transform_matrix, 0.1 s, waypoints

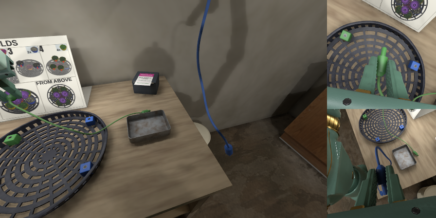R 470 -106 496, -10 65 -75, 99 16 1, 16. L 473 424 196, 31 23 -92, 60 -80 0, 16. Base. Head 5 42. Camera 242 7 386, 74 6 -67, 9 -100 0
right matrix: -0.127 0.987 -0.102 0.470 0.744 0.163 0.648 -0.106 0.656 0.006 -0.755 0.496; gripper: 0.016
left matrix: 0.737 0.598 0.315 0.473 0.551 -0.801 0.232 0.424 0.391 0.002 -0.920 0.196; gripper: 0.016
base: 0.000 0.000 0.000
head: 0.086 0.732

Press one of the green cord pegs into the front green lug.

right matrix: -0.185 0.969 -0.164 0.450 0.730 0.247 0.637 -0.121 0.658 -0.002 -0.753 0.500; gripper: 0.000
left matrix: 0.741 0.589 0.321 0.474 0.541 -0.808 0.233 0.423 0.397 0.001 -0.918 0.195; gripper: 0.000
head: 0.081 0.728
